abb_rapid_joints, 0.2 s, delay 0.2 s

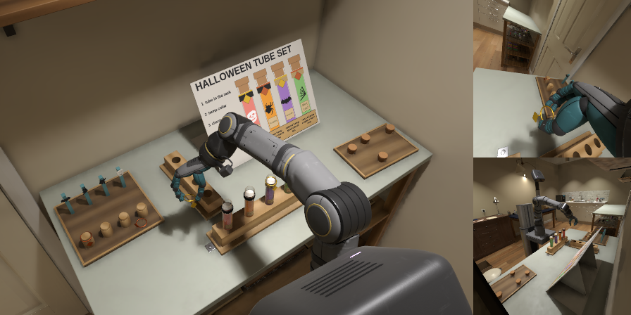R joints 50 17 48 95 30 65 -58, 469 61 180, -22 20 -95, 67 75 1, 26, tips 12 19 105, 20 58 105, 5 58 105. Torso joints 503. Base. Camera -74 297 960, 55 -38 -74, -57 -82 0
MoveAbsJ [50.0,16.6,47.8,95.0,29.7,64.8,-57.9], vmax, fine, tool0;
g_MoveTo 26.0;
Set_thumb [11.9,19.2,104.6];
Set_index [19.8,57.5,105.2];
Set_middle [5.4,58.0,105.3];
Set_torso [502.9];
Set_base [0.0,0.0,0.0];

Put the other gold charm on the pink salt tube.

MoveAbsJ [62.2,12.6,44.2,98.3,34.8,79.2,-67.4], vmax, fine, tool0;
g_MoveTo 11.1;
Set_thumb [12.0,25.1,103.7];
Set_index [19.3,54.5,104.7];
Set_middle [5.5,55.1,104.5];
Set_base [0.0,0.1,0.0];
